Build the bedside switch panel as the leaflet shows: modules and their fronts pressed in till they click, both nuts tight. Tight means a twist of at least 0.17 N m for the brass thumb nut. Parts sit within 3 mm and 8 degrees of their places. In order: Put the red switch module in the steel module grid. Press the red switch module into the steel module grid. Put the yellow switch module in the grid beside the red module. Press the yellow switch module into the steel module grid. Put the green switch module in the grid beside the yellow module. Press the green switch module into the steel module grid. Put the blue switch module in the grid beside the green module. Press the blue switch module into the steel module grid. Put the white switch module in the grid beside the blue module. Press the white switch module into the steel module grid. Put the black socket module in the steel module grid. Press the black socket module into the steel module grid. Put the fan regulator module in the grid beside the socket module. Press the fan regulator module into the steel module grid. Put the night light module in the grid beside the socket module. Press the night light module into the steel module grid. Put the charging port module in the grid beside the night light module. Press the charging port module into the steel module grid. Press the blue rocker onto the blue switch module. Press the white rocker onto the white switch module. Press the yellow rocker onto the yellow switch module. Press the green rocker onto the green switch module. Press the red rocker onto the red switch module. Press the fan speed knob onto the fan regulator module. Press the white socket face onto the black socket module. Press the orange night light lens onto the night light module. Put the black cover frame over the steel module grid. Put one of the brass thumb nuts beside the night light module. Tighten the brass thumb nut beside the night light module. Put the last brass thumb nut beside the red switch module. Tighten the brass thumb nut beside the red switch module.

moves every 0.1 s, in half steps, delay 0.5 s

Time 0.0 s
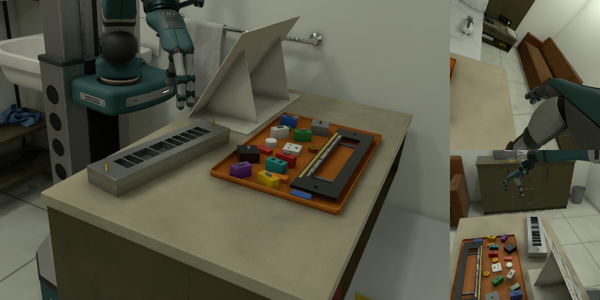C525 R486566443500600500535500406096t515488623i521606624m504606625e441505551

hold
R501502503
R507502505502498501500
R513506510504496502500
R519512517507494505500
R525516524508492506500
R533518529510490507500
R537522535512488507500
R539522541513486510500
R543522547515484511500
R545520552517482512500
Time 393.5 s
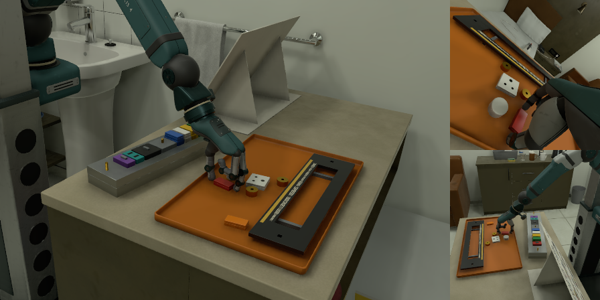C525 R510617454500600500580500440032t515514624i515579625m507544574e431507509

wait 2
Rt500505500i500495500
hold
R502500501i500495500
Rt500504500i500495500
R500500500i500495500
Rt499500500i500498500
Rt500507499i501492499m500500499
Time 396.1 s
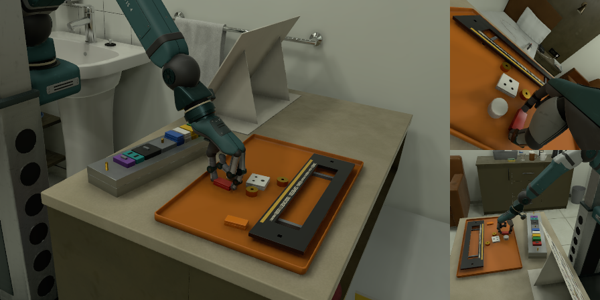C525 R510616454500600500580500440022t515521624i516571626m507544564e431507508

R477438508
R453446513499500502500
R432462521499502502500
R419476526499502502500
R415486531498502504500
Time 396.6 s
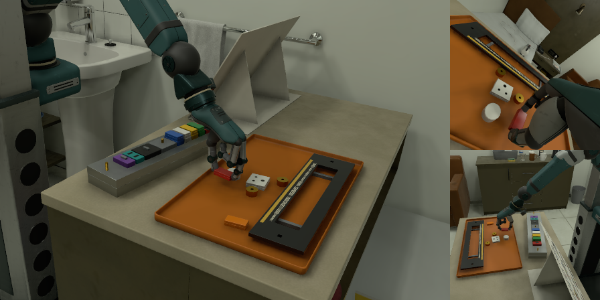C525 R510610453500600500580500440022t516521624i516571626m507545563e429504510

R421492532
R428494530499502502500
R436496527499502502500
R444496524
R461498516
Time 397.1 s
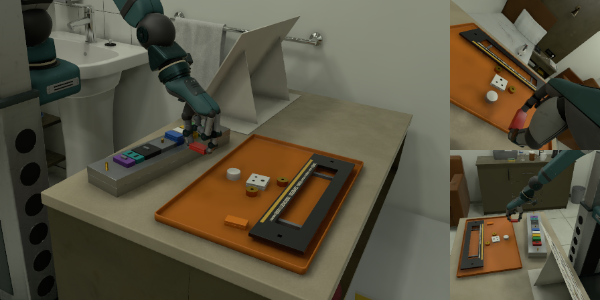C525 R497598458499600499579500439022t516521624i516571626m507545563e417492517

R476498510501500503500
R488498502
hold
hold
hold
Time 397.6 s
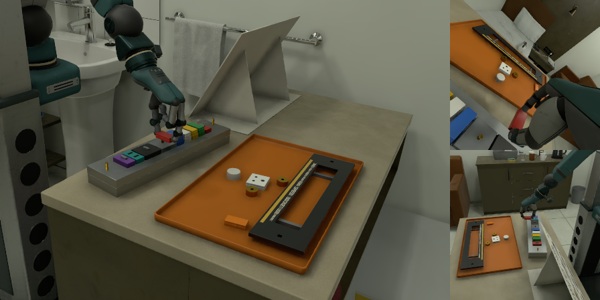C525 R477597466498600497578500438022t516521624i516571626m507545563e406484524

B504500500
B514500500
R501500503t504524494 B529500500
B543500500
B553500500
B558500501
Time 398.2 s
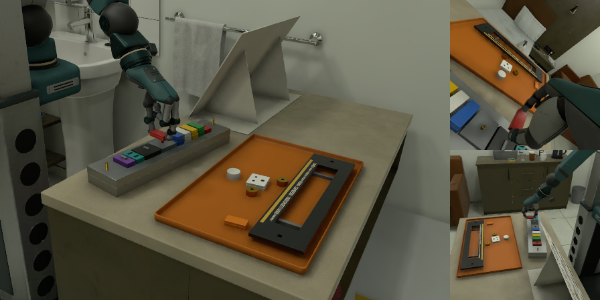C525 R475596467497600497578501438022t516521624i516571626m507545563e404483526

B558500501
B553500500
B545500500
B533500500
Rt501524494i502477493 B518500500
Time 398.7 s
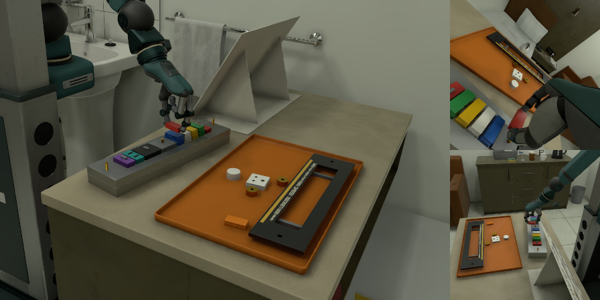C525 R483596482497600497578501438022t518521624i516571626m507545563e412483541

hold
hold
hold
hold
R499506502
